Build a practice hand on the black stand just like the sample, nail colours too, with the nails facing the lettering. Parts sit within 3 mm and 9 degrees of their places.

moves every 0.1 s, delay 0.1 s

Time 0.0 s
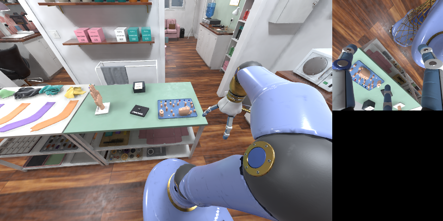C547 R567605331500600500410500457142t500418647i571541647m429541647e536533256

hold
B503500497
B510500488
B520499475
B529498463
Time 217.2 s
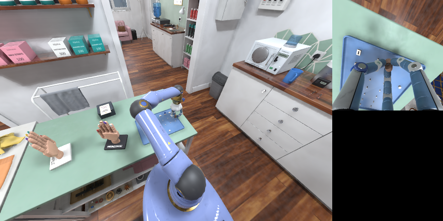C547 R519669398500600501531501405013t500487646i514508646m487507646e472588335

R500486500m511494494
R500493500
hold
hold
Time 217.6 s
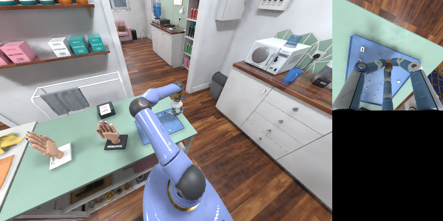C547 R519664398500600500531501405013t500487646i514508646m487507646e473585334

hold
R495497497
R488494494
R479489489500497499500e484494483
R471484484500493499500e480491476
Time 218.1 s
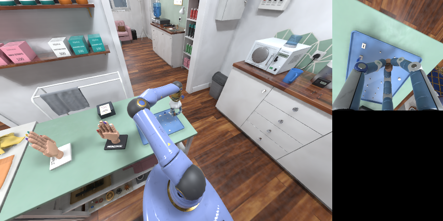C547 R516662397500600501532501405013t500487646i514508646m487507646e471584332

R462478478500485500500e478483467
R458474475500477500500e480478462
R459475476499470500500e484477462
R461478478499466500500e490478465
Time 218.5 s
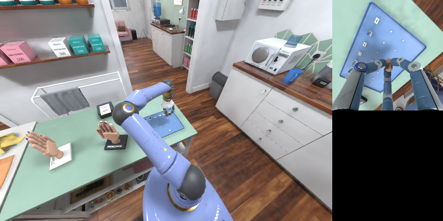C547 R500653388500600502554501416013t500487646i514508646m487507646e463577319

R466480481500464500500e494480469
R469481483500464500500
R469481483500464500500
R469482483499465500500
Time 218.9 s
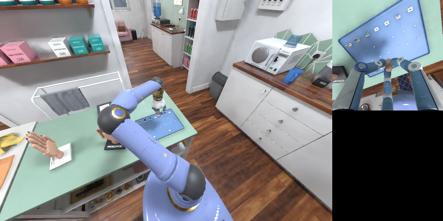C547 R485644379500600502592501460013t500487646i514508646m487507646e459566302

R470482483500465500500
R470482483500465499500e504485475
R470482482500464499500e504486475
R470481481500465499500e507485476
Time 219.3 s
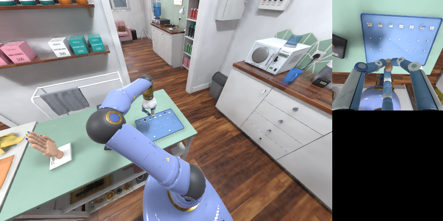C547 R472636371500600502599500510013t500487646i514508646m487507646e461559291

R470481482500465500500t500507497i489494494m512495494e509484478
R469482482500465500500
R469483483500464499500
R469482483500465499500
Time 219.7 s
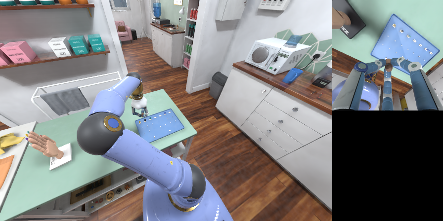C547 R459629364500600503582498558013t500487646i514508646m487507646e465553282

R470481482500465499500
R470482481500465499500e510490488
R469482482500465499500e508492490
R468481483500465499500e508493493
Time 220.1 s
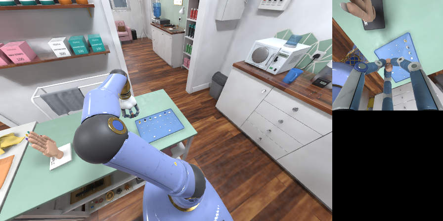C547 R448622357500600504549497587013t500487646i514508646m487507646e469549278

R468481484500464499500e507494496
R469482485500465500500e506496498
R468483485500465499500e503498500
R467484484500465499500e501500501
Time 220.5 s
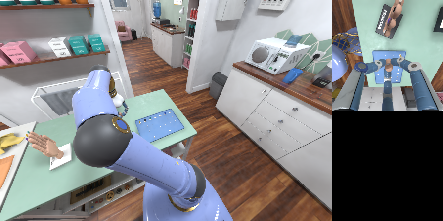C547 R435614351499600504499496600013t500487646i514508646m487507646e472547275

R461484483500465499500e495504503
R455486484500467499500
R452495489500473499500
R455506494500480500500
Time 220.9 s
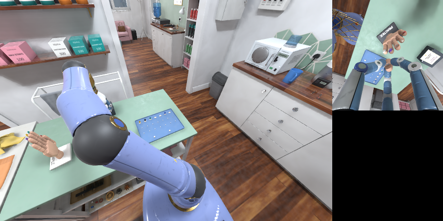C547 R415608344500600505448496586013t500487646i514508646m487507646e467551278

R466517497500488500500
R478524498500494501500
R490523500
R497517500
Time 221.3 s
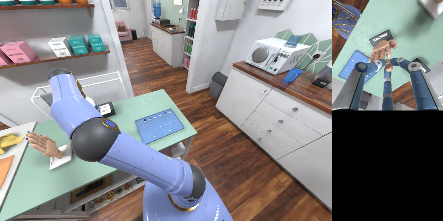C547 R405616342500600505439496579013t500487646i514508646m487507646e462556281

R500511499
R501507500
hold
hold
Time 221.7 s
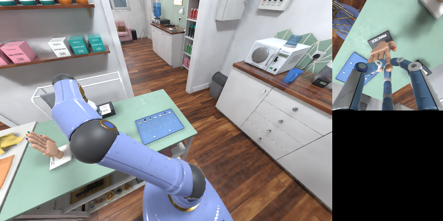C547 R405620342499600505439496579013t500487646i514508646m487507646e461557280

hold
R500501500
R501503500499501499500
R501504500
R500504500
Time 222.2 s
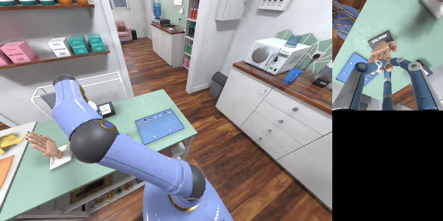C547 R405621342500600504439497579013t500487646i514508646m487507646e461557280

R500503500
R500503500i488495494
R501505501
R501505500
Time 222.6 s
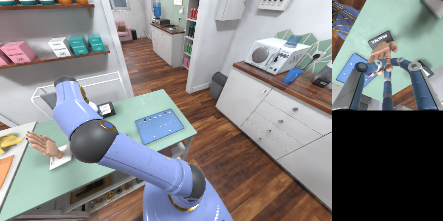C547 R405622342500600504439497580013t500487646i514508646m487507646e461557280

R500503500
hold
hold
hold
Rt500504498i494497497m506498497
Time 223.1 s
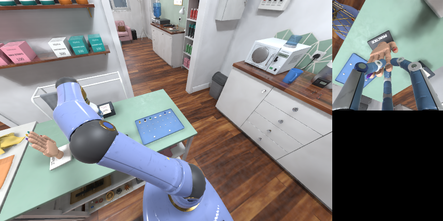C547 R405624343500600504439497580013t500487646i514508646m487507646e460558280

Rt500499500i499500500m501500500
Ri501500500m499500500
Rt500498500i501501500m499501500
Rt500498500i502501500m498501500
Rt500497500i502501500m498502500
